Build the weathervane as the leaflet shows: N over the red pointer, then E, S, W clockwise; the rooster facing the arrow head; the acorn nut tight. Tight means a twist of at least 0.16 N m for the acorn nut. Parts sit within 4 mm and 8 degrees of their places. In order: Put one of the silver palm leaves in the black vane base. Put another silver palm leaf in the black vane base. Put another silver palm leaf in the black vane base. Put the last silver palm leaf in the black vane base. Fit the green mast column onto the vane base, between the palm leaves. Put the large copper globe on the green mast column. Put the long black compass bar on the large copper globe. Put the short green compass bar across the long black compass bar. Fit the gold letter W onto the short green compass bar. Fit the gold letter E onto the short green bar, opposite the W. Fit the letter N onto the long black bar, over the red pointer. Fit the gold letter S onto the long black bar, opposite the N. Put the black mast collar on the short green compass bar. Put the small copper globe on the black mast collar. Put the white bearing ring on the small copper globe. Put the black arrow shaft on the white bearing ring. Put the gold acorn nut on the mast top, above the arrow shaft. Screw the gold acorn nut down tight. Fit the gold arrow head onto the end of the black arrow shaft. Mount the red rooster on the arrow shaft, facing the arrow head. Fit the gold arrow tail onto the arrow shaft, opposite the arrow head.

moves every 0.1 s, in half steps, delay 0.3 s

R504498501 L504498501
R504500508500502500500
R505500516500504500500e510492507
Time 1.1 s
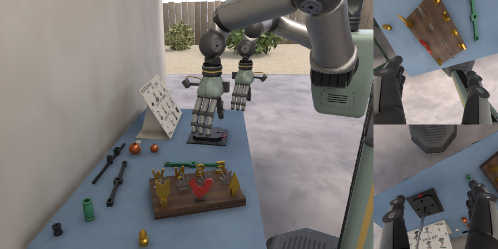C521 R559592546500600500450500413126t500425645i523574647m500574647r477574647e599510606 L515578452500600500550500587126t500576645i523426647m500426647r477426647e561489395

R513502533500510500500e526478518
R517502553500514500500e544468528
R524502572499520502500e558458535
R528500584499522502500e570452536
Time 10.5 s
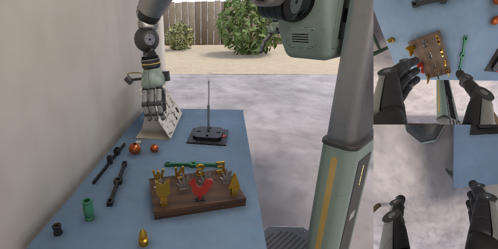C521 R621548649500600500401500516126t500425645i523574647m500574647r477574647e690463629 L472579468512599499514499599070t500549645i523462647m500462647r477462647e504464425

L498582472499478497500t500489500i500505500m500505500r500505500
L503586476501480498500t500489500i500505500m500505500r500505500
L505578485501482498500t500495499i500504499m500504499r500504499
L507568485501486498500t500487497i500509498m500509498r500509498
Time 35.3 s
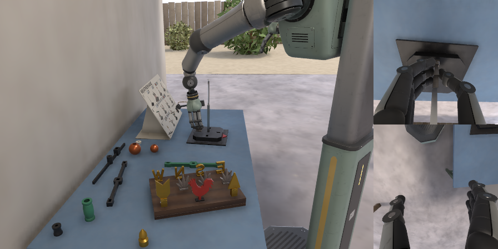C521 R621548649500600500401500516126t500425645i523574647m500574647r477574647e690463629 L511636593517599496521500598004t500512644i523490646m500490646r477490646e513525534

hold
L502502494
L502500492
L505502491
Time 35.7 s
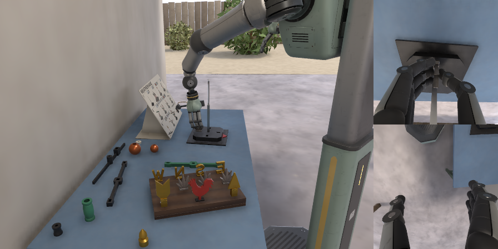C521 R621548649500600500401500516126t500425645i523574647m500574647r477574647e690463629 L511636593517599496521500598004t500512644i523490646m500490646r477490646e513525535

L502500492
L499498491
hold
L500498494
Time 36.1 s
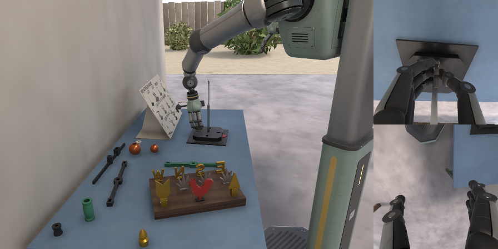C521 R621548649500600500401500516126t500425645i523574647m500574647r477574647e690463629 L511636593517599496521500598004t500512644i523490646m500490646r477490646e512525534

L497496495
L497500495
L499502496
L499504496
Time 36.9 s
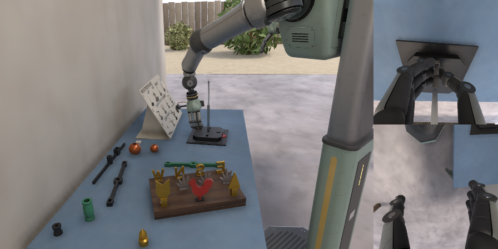C521 R621548649500600500401500516126t500425645i523574647m500574647r477574647e690463629 L510636593517599496521500598004t500512644i523490646m500490646r477490646e513525534

hold
L497500497
L496498499
L499500497
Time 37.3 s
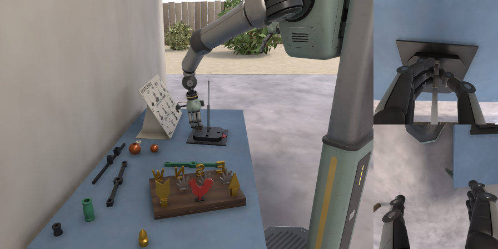C521 R621548649500600500401500516126t500425645i523574647m500574647r477574647e690463629 L510636593517598496521500598004t500512644i523490646m500490646r477490646e513525535

Lm500513494r500511496
L501502498
hold
L501504498
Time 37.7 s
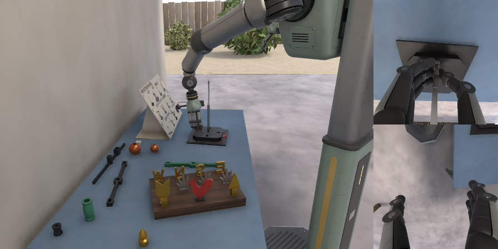C521 R621548649500600500401500516126t500425645i523574647m500574647r477574647e690463629 L510636593517598496521500598004t500512644i523490646m500490646r477490646e514525535

L500502500
L502500501
L501500498
L501502496
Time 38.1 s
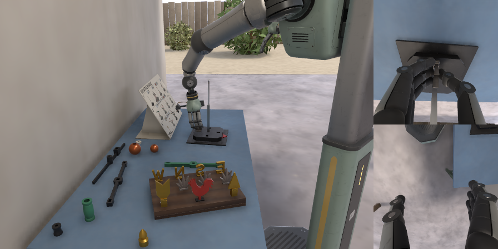C521 R621548649500600500401500516126t500425645i523574647m500574647r477574647e690463629 L510636593517598496521500598004t500512644i523490646m500490646r477490646e514525535

hold
L501504496
hold
L503504499
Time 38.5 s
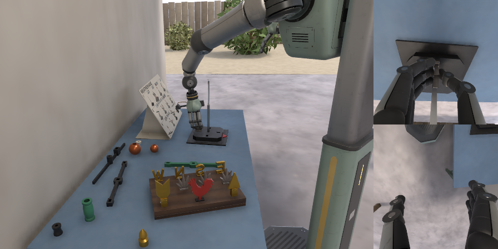C521 R621548649500600500401500516126t500425645i523574647m500574647r477574647e690463629 L510636593517598496521500598004t500512644i523490646m500490646r477490646e514525535

L504502499
L507500498
hold
L508498496
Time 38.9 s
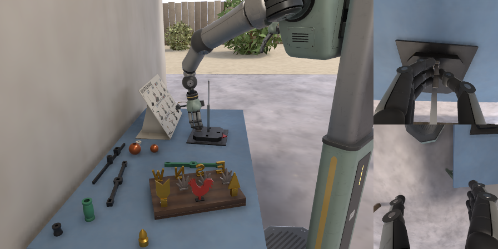C521 R621548649500600500401500517126t500425645i523574647m500574647r477574647e690463629 L511636593517599496521500598004t500512644i523490646m500490646r477490646e514525535

hold
L504498495
L504496493
L504500493
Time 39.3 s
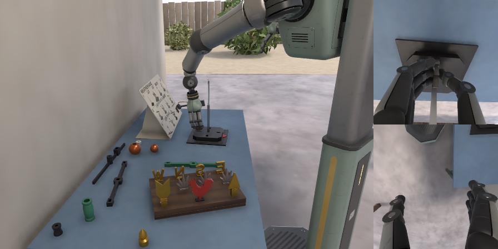C521 R621548649500600500401500516126t500425645i523574647m500574647r477574647e690463629 L511636593516599496521500598004t500512644i523491646m500490646r477490646e513525534

L504502495
L506504495
L504504493
L504504493
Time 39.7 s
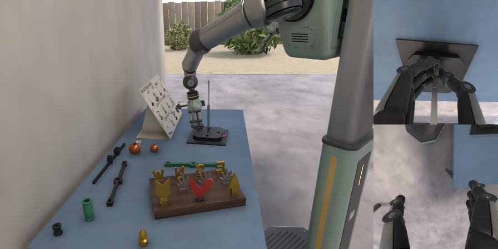C521 R621548649500600500401500516126t500425645i523574647m500574647r477574647e690463629 L511636593516599496521500598004t500512644i523491646m500490646r477490646e512525534

L504506495
L503506497
hold
L504504495
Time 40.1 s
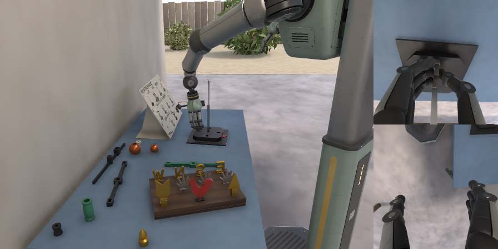C521 R621548649500600500401500516126t500425645i523574647m500574647r477574647e690463629 L511636593516599497521500598004t500512644i523491646m500490646r477490646e513525534

hold
L504502493
L503500490
L503502490
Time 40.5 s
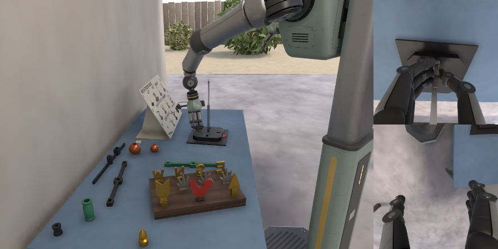C521 R621548649500600500401500516126t500425645i523574647m500574647r477574647e690463629 L511636593517599496521500598004t500512644i523491646m500490646r477490646e513525535

L501500490i500512494r500512495
L501498490
L500500492
L498498493
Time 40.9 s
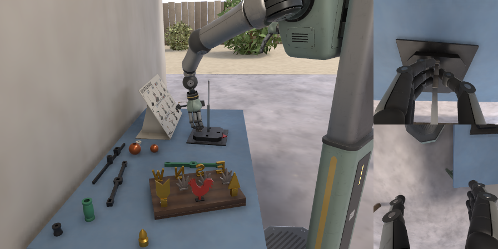C521 R621548649500600500401500516126t500425645i523574647m500574647r477574647e690463629 L511636592517599497521500598004t500512644i523491646m500490646r477490646e512525533

L496498492
L495500494
L498502493
L498504493
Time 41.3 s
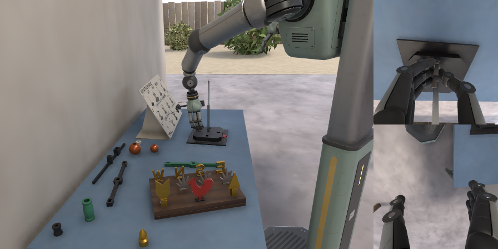C521 R621548649500600500401500517126t500425645i523574647m500574647r477574647e690463629 L511636592517598497521500598004t500512644i523491646m500490646r477490646e512525533

L498506493
hold
L497504491
L494500492
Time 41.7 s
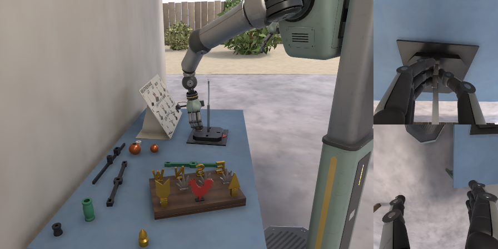C521 R621548649500600500401500517126t500425645i523574647m500574647r477574647e690463629 L510636592517598497521500598004t500512644i523491646m500490646r477490646e512525534

L495502494
L495500494
L494498494
L495500494
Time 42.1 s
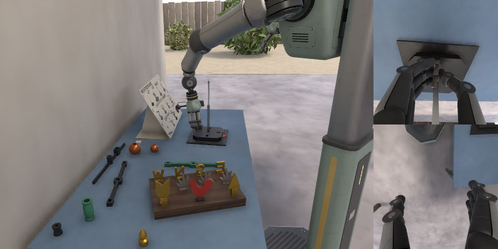C521 R621548649500600500401500517126t500425645i523574647m500574647r477574647e690463629 L510636593517598497521500598004t500512644i523490646m500490646r477490646e512525534

L497502497
hold
L497504495
hold
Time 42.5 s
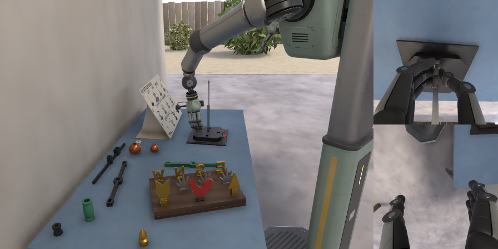C521 R621548649500600500401500516126t500425645i523574647m500574647r477574647e690463629 L510636593517598496521500598004t500512644i523490646m500490646r477490646e513525534

L495502496
L497500497
L497502497
hold
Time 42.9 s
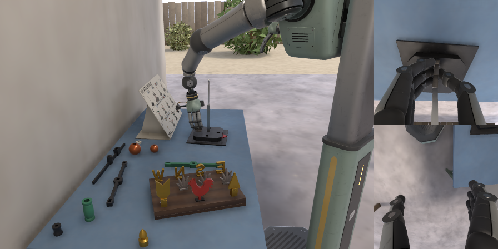C521 R621548649500600500401500516126t500425645i523574647m500574647r477574647e690463629 L510636593517598496521500598004t500512644i523490646m500490646r477490646e513525535

L499504496
hold
hold
L498500499
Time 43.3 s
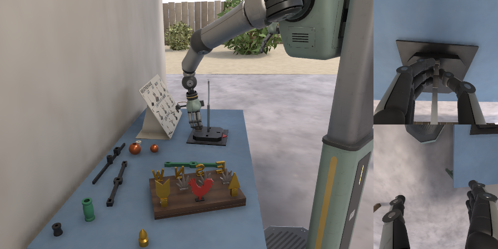C521 R621548649500600500401500516126t500425645i523574647m500574647r477574647e690463629 L510636593517598496521500598004t500512644i523490646m500490646r477490646e514525535

L499500497
L499502496
hold
L499504496
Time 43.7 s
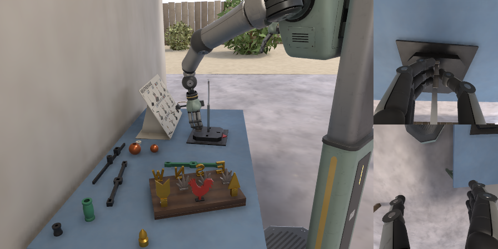C521 R621548649500600500401500516126t500425645i523574647m500574647r477574647e690463629 L510636593517598496521500598004t500512644i523490646m500490646r477490646e514525535

hold
L499504497
L500502500
L501502498
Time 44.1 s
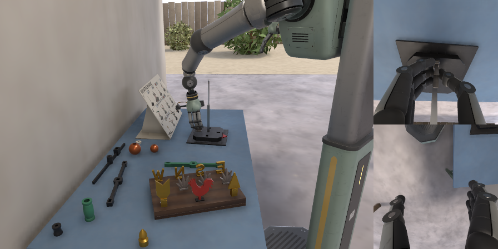C521 R621548649500600500401500516126t500425645i523574647m500574647r477574647e690463629 L510636593517598496521500598004t500512644i523490646m500490646r477490646e514525535

hold
hold
hold
hold
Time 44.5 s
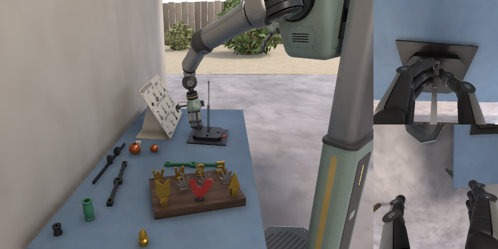C521 R621548649500600500401500516126t500425645i523574647m500574647r477574647e690463629 L510636593517598496521500598004t500512644i523490646m500490646r477490646e514525535

L501500498
L502500501
L503500503
L504498501
L504496499
L504498499
L506496500
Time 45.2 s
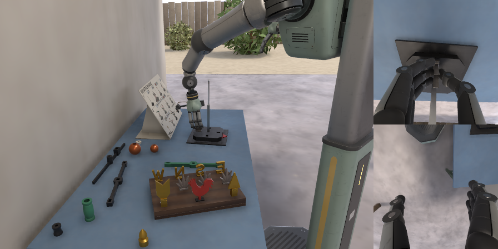C521 R621548649500600500401500516126t500425645i523574647m500574647r477574647e690463629 L511636593517598496521501598004t500512644i523490646m500490646r477490646e514525536

Li500512495r500512494
L503500497
L503502497
L503504497
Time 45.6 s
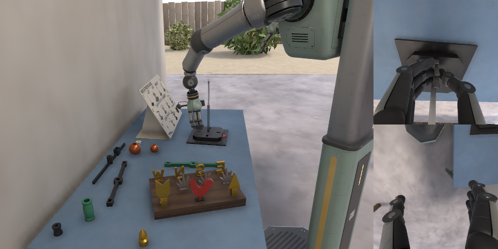C521 R621548649500600500401500516126t500425645i523574647m500574647r477574647e690463629 L511636594517599496521501598004t500512645i523490645m500490646r477490646e514525535

L505504497
L506504495
L506502494
L506500494
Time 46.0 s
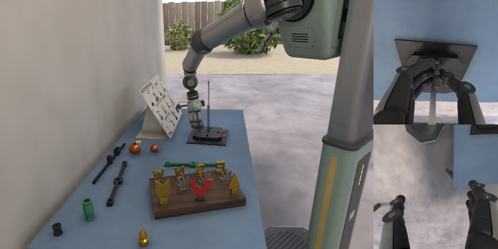C521 R621548649500600500401500516126t500425645i523574647m500574647r477574647e690463629 L511636594516599496521500598004t500512645i523490646m500490646r477491646e514525535

hold
L504502495
L504504495
L504504495
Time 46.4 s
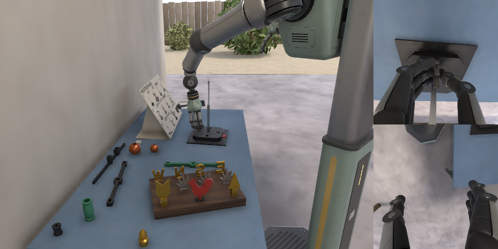C521 R621548649500600500401500516126t500425645i523574647m500574647r477574647e690463629 L511636593516599496521500598004t500512645i523490646m500490646r477491646e513525535

L504506495
L504504493
L505502489
L504502493
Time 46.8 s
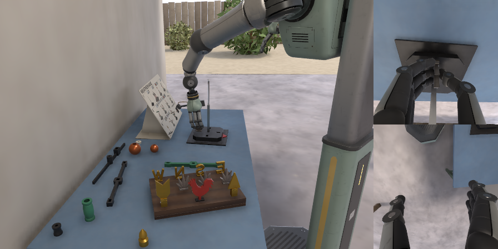C521 R621548649500600500401500517126t500425645i523574647m500574647r477574647e690463629 L511636593516599496521500598004t500512645i523490646m500490646r477491645e514525535

L504504495
L502504494
hold
L504506495
